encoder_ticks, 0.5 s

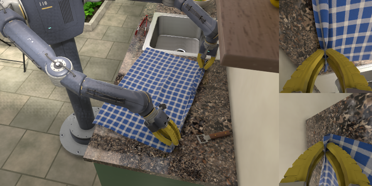R joints 74 -8 -85 33 -141 40 -73, 901 121 30, 71 30 -64, -54 -35 -77, 1. L joints 78 61 -88 67 117 -96 -26, 621 604 16, 0 0 -100, -87 -49 0, 1. Camera 1191 -277 837, -55 40 -73, 59 81 0
2890,1963,1077,2428,444,2502,1220,1,2934,2739,1052,2810,3375,958,1758,1

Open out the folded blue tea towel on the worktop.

2899,1975,1074,2457,434,2514,1237,41,2932,2732,1054,2793,3376,958,1747,50
